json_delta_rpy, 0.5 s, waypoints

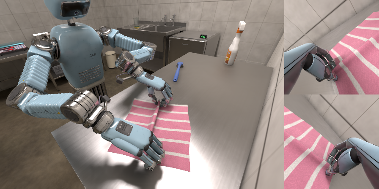R 746 -170 16, 0 0 -100, 89 46 0, 9, tips 16 76 126, 25 101 127, 6 101 127, -11 102 123, -28 104 106. L 628 61 16, 0 0 -100, -92 -38 0, 10, tips 16 -75 126, 25 -102 127, 6 -101 127, -11 -102 123, -28 -104 106. Camera 909 -328 411, -58 57 -58, 73 68 -6

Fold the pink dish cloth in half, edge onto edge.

{"right": {"position": {"x": 1.0, "y": 0.4, "z": -3.5}, "rotation": {"roll": -0.1, "pitch": 0.2, "yaw": 0.0}, "grip": 0.05, "thumb": {"thumb_x": 0.0, "thumb_y": -5.7, "thumb_z": 2.3}, "index": {"index_x": 0.0, "index_y": -9.8, "index_z": 0.4}, "middle": {"middle_x": 0.0, "middle_y": -9.8, "middle_z": 0.4}, "ring": {"ring_x": 0.0, "ring_y": -9.9, "ring_z": 0.0}, "little": {"little_x": -0.1, "little_y": -9.8, "little_z": 0.0}}, "left": {"position": {"x": 0.7, "y": 0.6, "z": -3.6}, "rotation": {"roll": 0.1, "pitch": 0.3, "yaw": 0.1}, "grip": 0.00, "thumb": {"thumb_x": -0.2, "thumb_y": -2.4, "thumb_z": 0.0}, "index": {"index_x": 0.1, "index_y": 9.7, "index_z": -0.2}, "middle": {"middle_x": 0.0, "middle_y": 9.3, "middle_z": 0.3}, "ring": {"ring_x": 0.0, "ring_y": 9.9, "ring_z": 0.0}, "little": {"little_x": -0.1, "little_y": 9.8, "little_z": 0.0}}}
